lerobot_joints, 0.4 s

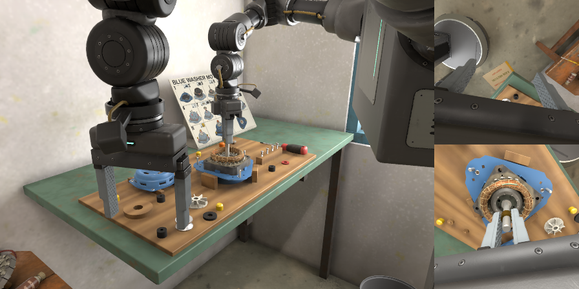R joints 104 39 -119 119 -68 0 132, 453 -277 139, 0 0 -100, -57 82 0, 17. L joints 116 40 -120 129 -68 8 86, 421 270 204, 0 0 -100, 100 0 0, 96. Torso joints 767. Base. Camera 218 611 430, 27 -91 -32, -96 -28 -1
{"right_j1.pos": 104.2, "right_j2.pos": 39.5, "right_j3.pos": -118.8, "right_j4.pos": 119.2, "right_j5.pos": -67.6, "right_j6.pos": 0.4, "right_j7.pos": 132.0, "right_grip.pos": 15, "left_j1.pos": 116.0, "left_j2.pos": 39.6, "left_j3.pos": -120.2, "left_j4.pos": 129.3, "left_j5.pos": -67.6, "left_j6.pos": 7.6, "left_j7.pos": 85.9, "left_grip.pos": 87, "t1.pos": 766.6, "forward.pos": 0.0, "left.pos": 0.0, "turn_left.pos": 0.0}

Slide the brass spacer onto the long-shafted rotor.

{"right_j1.pos": 99.4, "right_j2.pos": 38.5, "right_j3.pos": -121.1, "right_j4.pos": 116.4, "right_j5.pos": -64.1, "right_j6.pos": -4.2, "right_j7.pos": 130.0, "right_grip.pos": 8, "left_j1.pos": 116.0, "left_j2.pos": 39.6, "left_j3.pos": -120.2, "left_j4.pos": 129.3, "left_j5.pos": -67.5, "left_j6.pos": 7.5, "left_j7.pos": 85.9, "left_grip.pos": 87, "t1.pos": 767.0, "forward.pos": 0.0, "left.pos": 0.0, "turn_left.pos": 0.0}
